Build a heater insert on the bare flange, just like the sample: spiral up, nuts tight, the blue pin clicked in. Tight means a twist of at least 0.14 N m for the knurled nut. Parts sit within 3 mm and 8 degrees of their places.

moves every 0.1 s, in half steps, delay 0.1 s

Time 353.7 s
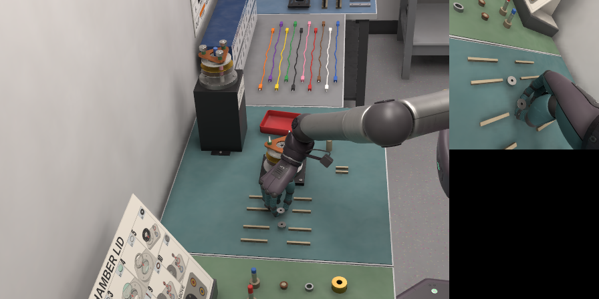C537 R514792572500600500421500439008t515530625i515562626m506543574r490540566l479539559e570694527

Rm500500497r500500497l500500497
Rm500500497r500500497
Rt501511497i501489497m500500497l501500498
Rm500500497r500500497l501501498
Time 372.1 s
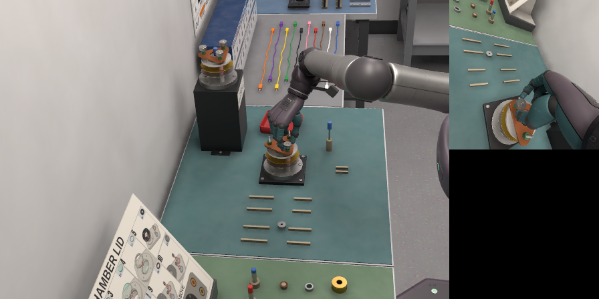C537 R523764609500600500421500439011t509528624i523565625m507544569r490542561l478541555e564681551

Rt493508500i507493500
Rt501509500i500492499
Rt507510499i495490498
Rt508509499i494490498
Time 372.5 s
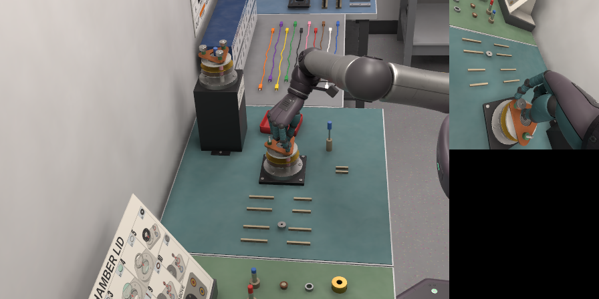C537 R523764609500600500421500439000t502536624i528557625m507544569r490542561l478541555e564681551

Rt509506499i496493498
Rt509505499i496493497
Rt509505499i495494497
Rt510506498i495494497
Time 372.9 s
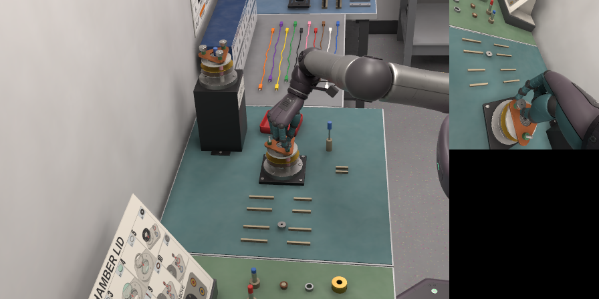C537 R523764609500600499421499439001t505535624i525558626m507544569r490542561l478541555e564681551

Rt510507498i494493497
Rt510508497i494492497
Rt510509497
hold
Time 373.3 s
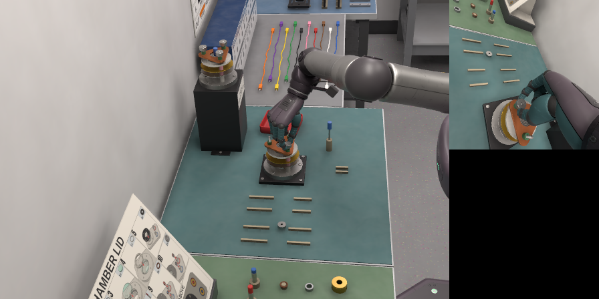C537 R523764609500600500421500439006t512531625i517561626m507544569r490542561l478541555e564681551

Ri500490497
Rt503498500i499502500
Rt502495500i498505500
Rt500496500i499504500
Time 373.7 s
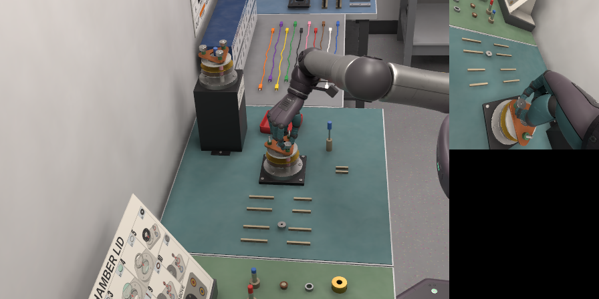C537 R523764609500600500421500439009t516529625i515564626m507544569r490542561l478541555e564681551

Rt494498499i505502499
Rt488502500i511498500
Rt486506500i513495500
Rt490507500i509493500
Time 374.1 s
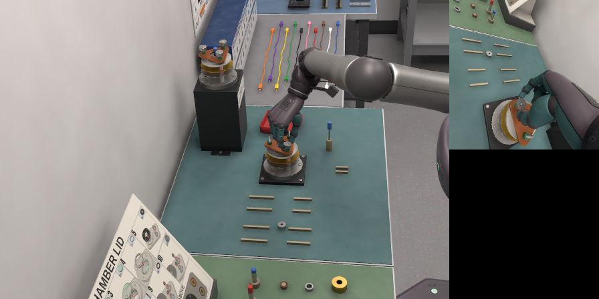C537 R523764609500600500421500439010t505529625i525564626m507544569r490542561l478541555e564681551

Rt498509500i502492499
Rt505510499i496490498
Rt508510498i494490497
Rt509506499i496493498
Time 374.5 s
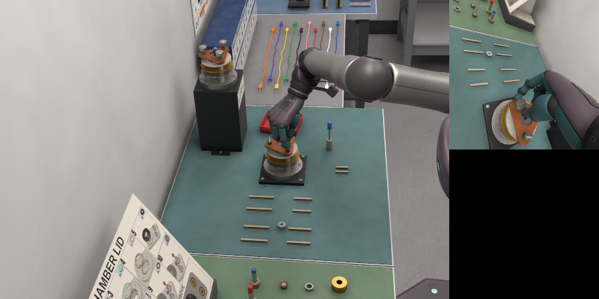C537 R523764609500600500421500439000t503537624i527557625m507544569r490542561l478541555e564681551

Ri496494498
Rt509505499
Rt509506498i495494497
Rt510506498i494493497
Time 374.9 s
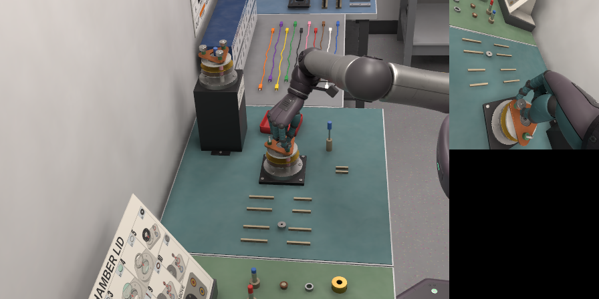C537 R523764609500600499421500439001t505535624i524558626m507544569r490542561l478541555e564681551

Rt511507498i494493497
Rt510508497i495492497
Rt510510497
hold
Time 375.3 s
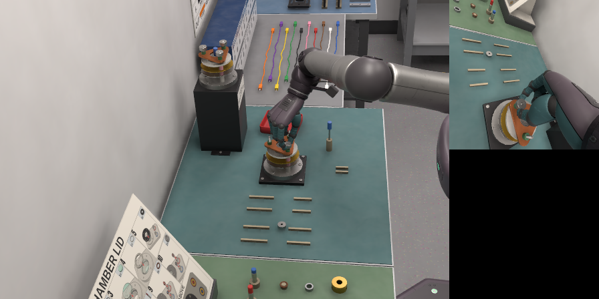C537 R523764609500600500421500439007t513531624i517561626m507544569r490542561l478541555e564681551

Rt504500500i499501500
Rt503497500i499504500
Rt502496500i499504500
Rt497497499i503503499
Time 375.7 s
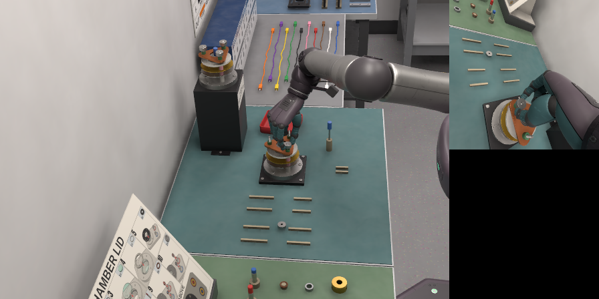C537 R523764609500600500421500439011t517528625i515565626m507544569r490542561l478541555e564681551

Rt490500500i509500500
Rt485504500i512496500
Rt487507500i511494500
Rt495508499i505492499
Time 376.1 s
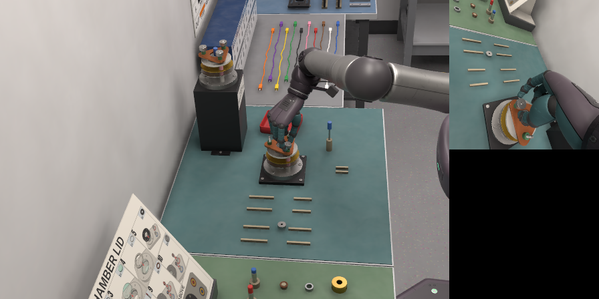C537 R523764609500600500421500439008t502530625i528562626m507544569r490542561l478541555e564681551

Rt503510499i499491498
Rt508510499i495489498
Rt509507500i495492498
Ri495493498
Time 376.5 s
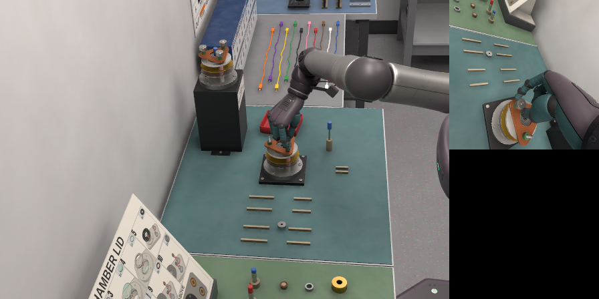C537 R523764609500600500421500439000t504536624i527557626m507544569r490542561l478541555e564681551

Rt508506499
Rt509506498i496494497
Ri495494497
Rt510507498
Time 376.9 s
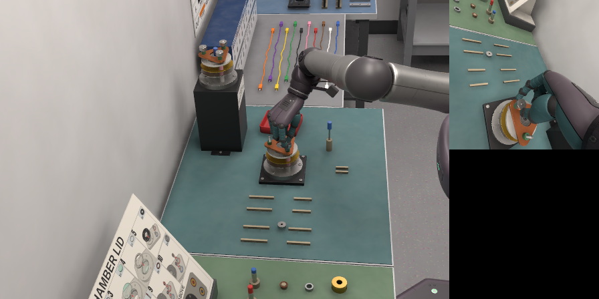C537 R523764609500600500421500439002t506534624i524559626m507544569r490542561l478541555e564681551

Rt510507498i495493497
Rt510508498i496492497
hold
Rt503500500i498500500
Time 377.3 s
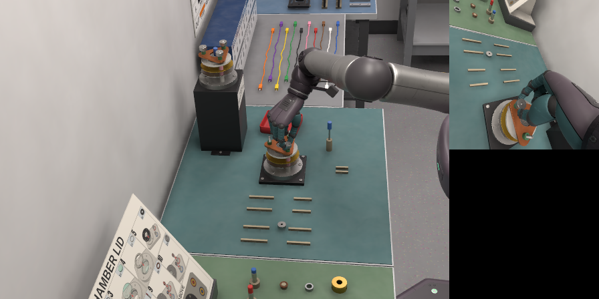C537 R523764609500600500421500439006t511531625i519561626m507544569r490542561l478541555e564681551

Rt501498500i499503500
Rt500496499i500504499
Rt499497499i503503499
R502500501t495500500i506500500
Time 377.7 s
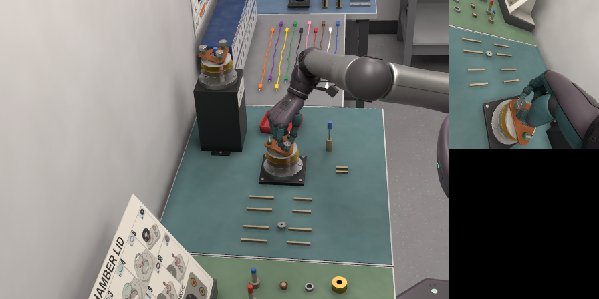C537 R523764609500600500421500439011t511528624i519565625m507544569r490542561l478541555e564681551

Rt491503500i509497500
Rt490506500i509494500
Rt494507500i505494500
Rt501508499i500493499
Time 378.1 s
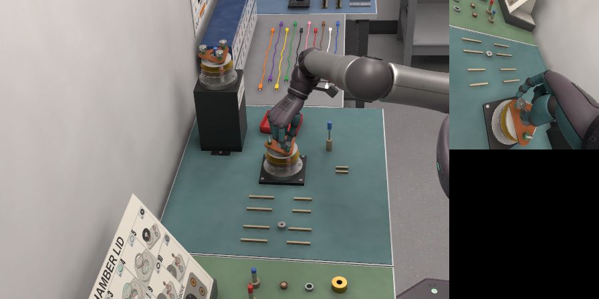C537 R523764609500600500421500439005t501532624i529560625m507544569r490542561l478541555e564681551

Rt506510499i495491498
Rt508510499i494490498
Rt508506500i496493498
hold
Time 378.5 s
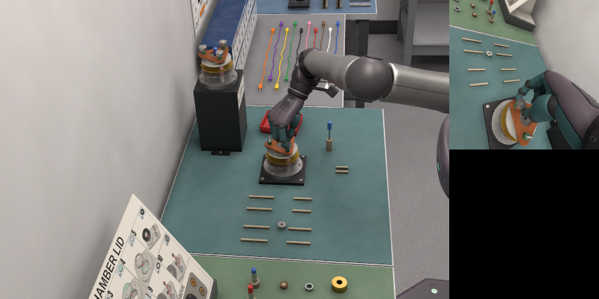C537 R523764609500600500421500439000t503537624i526557626m507544569r490542561l478541555e564681551

Rt508505499i497494497
Ri497494498
Rt508506499
hold
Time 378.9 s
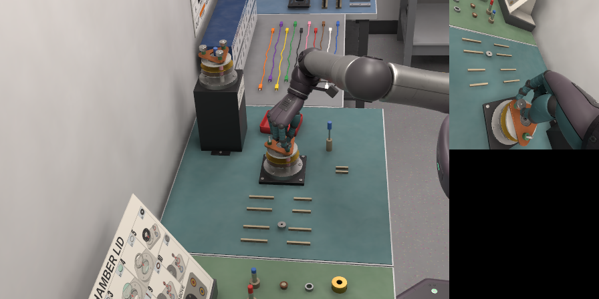C537 R523764609500600500421500439001t505535624i525558626m507544569r490542561l478541555e564681551

Ri497493497
hold
hold
Rt504507499i498494498
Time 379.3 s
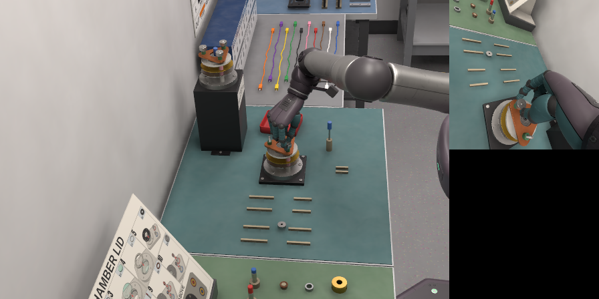C537 R523764609500600500421500439001t505535624i524558626m507544569r490542561l478541555e564681551

Rt500501499i501499499
Rt497497500i503503500
Rt499496500i503504500
Rt503495500i498505500
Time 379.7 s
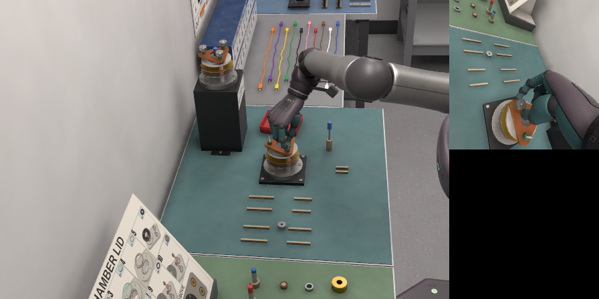C537 R523764609500600500421500439005t503533624i527561625m507544569r490542561l478541555e564681551

Rt508494500i493505500
Rt511495500i490504500
Rt499500500i501500500
Rt500501500i499500500m500500502r500499501
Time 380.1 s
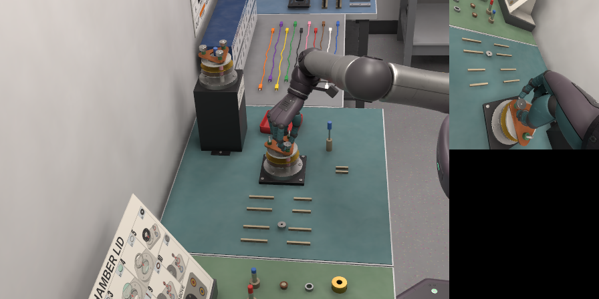C537 R523764609500600500421500439012t512527624i519566625m507544569r490542561l478541555e564681551

Rt503500500i497501500m500500505r499500502l500498503
Rr500497504l500499504
Rt505506500i496498500r500498504
Rt502505500i498496500r500499503
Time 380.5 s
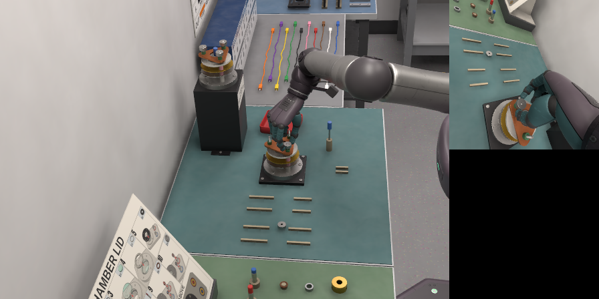C537 R523764609500600500421500439011t514529624i516566626m507544574r490540565l478539559e564681551

Rt501505500i499495500
Rt500499500i500495500
Rt500504499i500497499
Rt501509498i501493498m500500498r500500498l501500499
Rt501512497i501492497m500500497r500500497l501500497
hold
